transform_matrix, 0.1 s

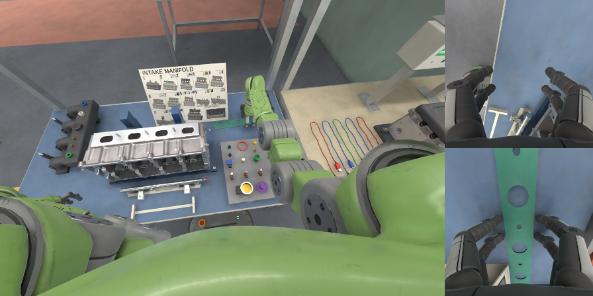R 632 -233 -5, 0 0 -100, -100 0 0, 56, tips 18 -36 147, 18 36 146, -18 36 146, -18 -36 146. L 232 570 67, 0 0 -100, 96 27 0, 88, tips 18 52 147, 18 -52 147, -18 -52 147, -18 52 147. Base. Camera 95 -8 750, 45 -7 -89, -14 -99 0
right matrix: -0.001 -1.000 -0.001 0.632 -1.000 0.001 0.003 -0.233 -0.003 0.001 -1.000 -0.005; gripper: 0.056; thumb: 0.018 -0.036 0.147; index: 0.018 0.036 0.146; middle: -0.018 0.036 0.146; ring: -0.018 -0.036 0.146
left matrix: -0.266 0.964 0.000 0.232 0.964 0.266 -0.003 0.570 -0.003 -0.001 -1.000 0.067; gripper: 0.088; thumb: 0.018 0.052 0.147; index: 0.018 -0.052 0.147; middle: -0.018 -0.052 0.147; ring: -0.018 0.052 0.147
base: 0.000 0.000 0.000

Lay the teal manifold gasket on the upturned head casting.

right matrix: -0.001 -1.000 -0.002 0.632 -1.000 0.001 0.003 -0.232 -0.003 0.002 -1.000 -0.009; gripper: 0.048; thumb: 0.018 -0.030 0.147; index: 0.018 0.030 0.146; middle: -0.018 0.030 0.146; ring: -0.018 -0.031 0.146
left matrix: -0.266 0.964 0.000 0.232 0.964 0.266 -0.004 0.570 -0.004 -0.001 -1.000 0.067; ring: -0.018 0.052 0.146
